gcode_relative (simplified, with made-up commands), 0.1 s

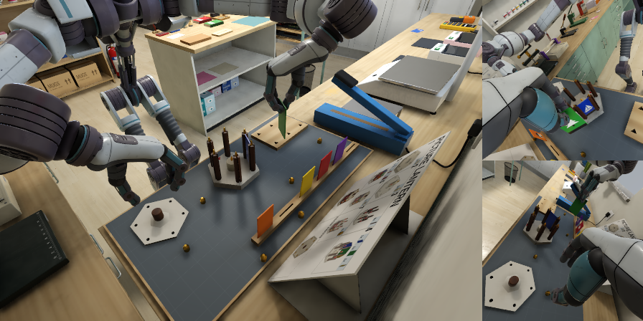R 742 -326 214, 0 0 -100, 17 99 0, 62, tips 21 17 153, 30 99 155, 5 99 155. L 774 63 258, -5 -8 -100, 57 82 -9, 0, tips 22 -47 153, 30 -65 154, 6 -65 154. Base. Camera 1161 -437 610, -57 49 -66, 70 71 -7

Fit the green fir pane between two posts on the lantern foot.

T1 G91 G1 X0.0 Y0.0 Z0.0 A0.0 B0.0 C0.0 S62.0
T2 G91 G1 X-5.1 Y-7.0 Z0.1 A0.2 B0.4 C-3.9 S0.0
